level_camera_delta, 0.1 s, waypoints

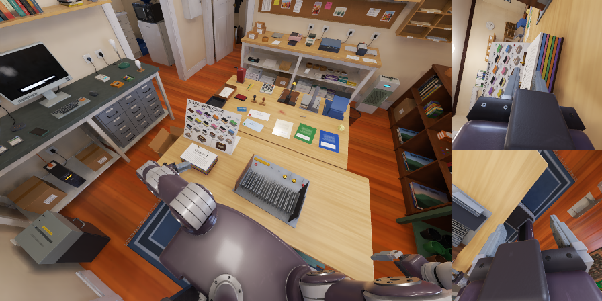R 522 611 -37, 1 100 0, 39 0 -92, 94. L -238 835 497, 87 10 48, -4 99 -12, 30. Base. Head 33 54. Camera 918, 0 81 59, 100 0 0

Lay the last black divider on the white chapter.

R500500501500498501500 L499496499501500500495 B500500500
